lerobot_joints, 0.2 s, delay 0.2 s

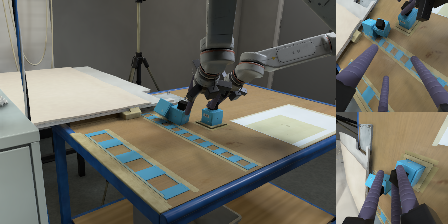R joints 92 33 74 94 25 69 91, 787 -104 90, 71 0 -71, -36 -87 -35, 35. L joints 140 18 24 115 50 15 74, 670 89 147, 57 -30 -76, -63 -75 -18, 88. Torso joints 655. Camera -26 756 435, 74 -59 -32, -61 -79 3
{"right_j1.pos": 92.2, "right_j2.pos": 32.8, "right_j3.pos": 73.8, "right_j4.pos": 94.0, "right_j5.pos": 25.2, "right_j6.pos": 69.3, "right_j7.pos": 91.1, "right_grip.pos": 31, "left_j1.pos": 139.9, "left_j2.pos": 18.3, "left_j3.pos": 23.8, "left_j4.pos": 115.0, "left_j5.pos": 50.0, "left_j6.pos": 14.7, "left_j7.pos": 74.4, "left_grip.pos": 76, "t1.pos": 654.9}

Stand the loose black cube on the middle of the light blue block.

{"right_j1.pos": 91.7, "right_j2.pos": 32.9, "right_j3.pos": 73.9, "right_j4.pos": 93.9, "right_j5.pos": 25.1, "right_j6.pos": 68.8, "right_j7.pos": 91.6, "right_grip.pos": 50, "left_j1.pos": 139.9, "left_j2.pos": 18.2, "left_j3.pos": 23.8, "left_j4.pos": 114.9, "left_j5.pos": 50.1, "left_j6.pos": 14.6, "left_j7.pos": 74.4, "left_grip.pos": 76, "t1.pos": 654.8}
